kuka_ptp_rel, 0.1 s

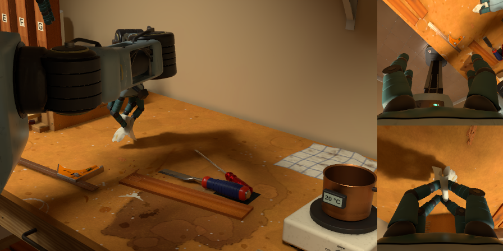R joints 86 34 -95 50 -85 73 72, 645 -285 952, 14 10 -98, -55 83 0, 0, tips 18 -3 127, 19 13 128, -19 5 133, -19 -5 133. L joints 133 -13 -114 43 -38 101 -38, 470 -72 1258, 0 0 -100, 0 -100 0, 112, tips 19 66 131, 19 -66 131, -19 -66 131, -19 66 131. Torso joints 743. Camera -824 -377 1496, 93 -5 -36, -5 -100 1

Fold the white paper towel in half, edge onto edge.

R: PTP_REL {A1 0.01, A2 0.01, A3 0.06, A4 -0.12, A5 0.00, A6 0.07, A7 -0.12}
L: PTP_REL {A1 -0.02, A2 -0.03, A3 -0.01, A4 -0.06, A5 -0.01, A6 0.02, A7 -0.02}
